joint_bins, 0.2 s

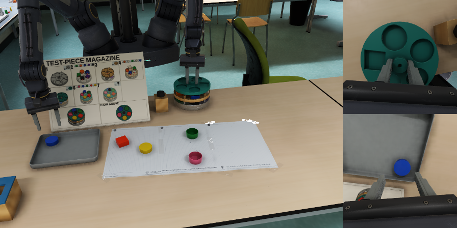R joints 17 49 -11 91 -18 33 -18, 476 -375 90, 0 0 -100, 15 -99 0, 63. L joints -5 40 -28 140 -24 -11 -13, 305 247 110, 16 -6 -99, -35 -93 0, 31. Torso joints 580. Base. Camera 1516 -111 722, -83 17 -53, 22 97 -3

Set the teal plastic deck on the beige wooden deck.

134 136 129 125 128 121 125 135 128 128 128 128 128 128 128 55 128 128 128 128
